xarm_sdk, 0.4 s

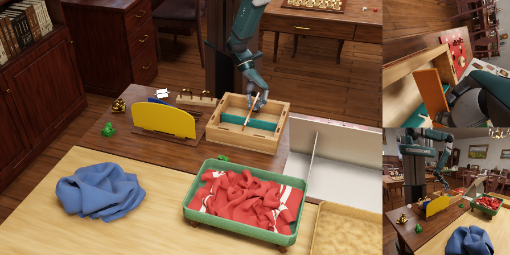R 116 351 94, 50 19 -84, -55 82 -14, 0, tips 15 39 124, 20 54 125, 4 55 125. Base. Camera 1013 1204 972, -46 -64 -62, -79 61 -5
arm.set_servo_cartesian([116.3, 351.2, 93.9, -170.8, 31.4, -141.5])
arm.set_gripper_position(4)
arm.move_thumb(15.3, 39.0, 123.8)
arm.move_index(20.3, 53.7, 125.0)
arm.move_middle(3.7, 55.1, 124.7)
base.move(0.0, 0.0, 0.0)

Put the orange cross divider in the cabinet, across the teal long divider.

arm.set_servo_cartesian([115.8, 349.8, 89.6, -172.9, 33.4, -142.8])
arm.set_gripper_position(5)
arm.move_thumb(16.8, 57.8, 115.9)
arm.move_index(20.5, 40.7, 120.1)
arm.move_middle(4.1, 50.2, 122.6)
